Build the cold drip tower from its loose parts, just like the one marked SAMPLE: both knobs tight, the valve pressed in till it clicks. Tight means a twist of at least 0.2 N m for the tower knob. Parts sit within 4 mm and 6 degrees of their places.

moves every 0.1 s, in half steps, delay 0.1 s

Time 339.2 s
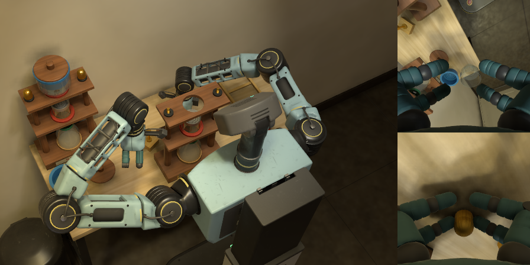C556 R505916546500600500517500599015t519484609i519515608m481519611r481481610e574830537 L470833453500600500500500400033t519524610i519476609m481475609r481525609e430809396

R503466499m500495499e504476500
R501434498m500495498r500505498
R500398496
R500374493m500494496r500506497
R498362487500496500500e519434495
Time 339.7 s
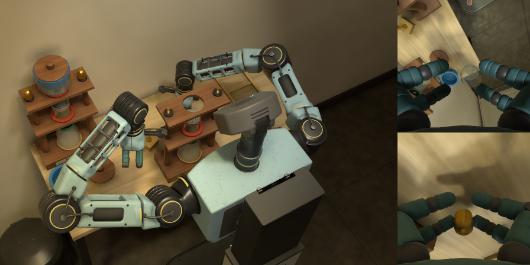C556 R505906546500600501517499598016t519484609i519516609m481518611r481482611e576825537 L470833453500600500500500400033t519524610i519476609m481475609r481525609e430809396

R497358482500494500500r500507497e514434492
R495356476498492499500m500494496r500507496e510434487
R495356474498492499500m500493495e506438485
R495354474498492499500r500508495e501440482
R496356472498492499500m500493495e499444481
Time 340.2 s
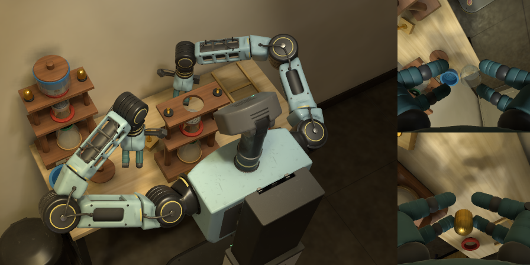C556 R504879542499600501513499599016t519484609i519516609m481518611r481482611e579812535 L470833453500600500500500400033t519524610i519476609m481475609r481525609e430809396

R496356472498492499500m500493495e495444476
R494356471498492499500m500492494r500509494
R494356471498492499500
R493356468500490500500
R492358463500490500500r500509493
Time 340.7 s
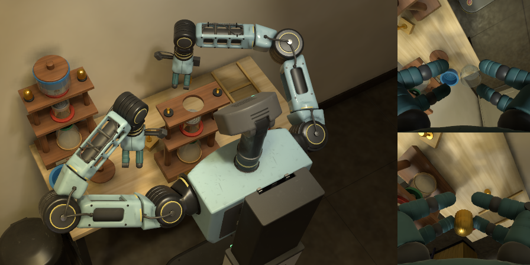C556 R502851537499600500508500600016t519484609i519516609m481518610r481482610e579801531 L470833453500600500500500400033t519524610i519476609m481475609r481525609e430809396

R489364452500488500500m500491494e470448460
R485370438501488498500r500509493e464448454
R481384422501486498500e459452451
R475402404500486500500m500490494r500510494e456458449
R470428388498484499500e456466449
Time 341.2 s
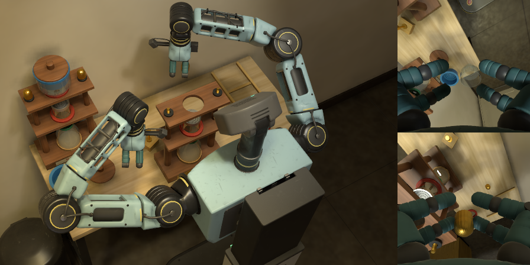C556 R499826527500600500500500600016t519484609i519516609m481518610r481483609e574791524 L470833453500600500500500400033t519524610i519476609m481475609r481525609e430809396

R466456376498482499500
R464484368498480499500m500489493
R465510366500482500500r500511493
R469530375499484502500
R473542392499486502500
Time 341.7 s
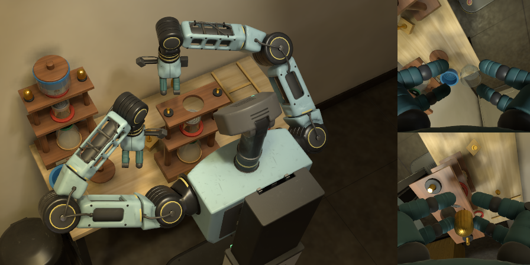C556 R492819505500600500489500599016t519484609i519516609m481518610r481483609e565786514 L470833453500600500500500400033t519524610i519476609m481475609r481525609e430809396

R480538419m500488493
R489526452497494501500
Rr500512493
Rm500488492
hold
